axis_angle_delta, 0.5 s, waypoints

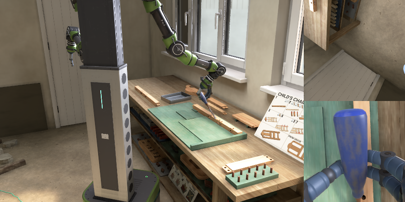R 343 -513 133, 25 22 -94, 66 -75 0, 22, tips 0 -19 145, 12 21 146, -12 20 145. L 358 459 380, 58 -7 -81, -65 56 -52, 126, tips 0 75 145, 12 -74 147, -12 -74 147. Base. Camera -1593 -792 774, 90 31 -32, 31 -95 -3

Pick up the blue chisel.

right position: -0.7 -0.6 -0.8; rotation: 0.64 -0.64 0.42 0.2; gripper: 0.8; thumb: 0.0 3.0 -1.5; index: 0.0 -2.7 -1.3; middle: 0.0 -2.7 -1.3
left position: 0.0 0.0 0.0
base: 0.0 0.0 0.0
